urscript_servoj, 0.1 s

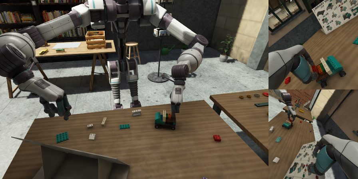R joints 73 55 -61 70 103 -70 -52, 766 -428 318, 0 0 -100, 52 86 0, 26, tips 22 26 153, 22 90 155, 9 54 92. L joints 51 49 -66 104 39 -52 34, 650 163 105, 1 0 -100, -91 41 -1, 13, tips 22 -35 153, 23 -81 154, 9 -56 78. Torso joints 569. Base. Camera 1313 -267 723, -83 23 -52, 27 96 -1
servoj([1.2802, 0.9601, -1.0621, 1.2177, 1.7908, -1.2253, -0.9109]) # right
rq_move(199) # right
set_thumb([0.022, 0.026, 0.153]) # right
set_index([0.022, 0.090, 0.155]) # right
set_middle([0.009, 0.054, 0.092]) # right
servoj([0.8858, 0.8489, -1.1557, 1.8159, 0.6827, -0.9098, 0.5891]) # left
rq_move(227) # left
set_thumb([0.022, -0.035, 0.153]) # left
set_index([0.023, -0.081, 0.154]) # left
set_middle([0.009, -0.056, 0.078]) # left
set_torso([0.569])
set_base([0.000, 0.000, 0.0000])

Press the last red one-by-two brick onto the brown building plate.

servoj([1.2821, 0.9612, -1.0612, 1.2194, 1.7908, -1.2257, -0.9102]) # right
rq_move(200) # right
servoj([0.8874, 0.8440, -1.1660, 1.8027, 0.6705, -0.8999, 0.6022]) # left
rq_move(255) # left
set_thumb([0.024, -0.057, 0.146]) # left
set_index([0.026, -0.060, 0.148]) # left
set_base([0.000, 0.000, 0.0002])
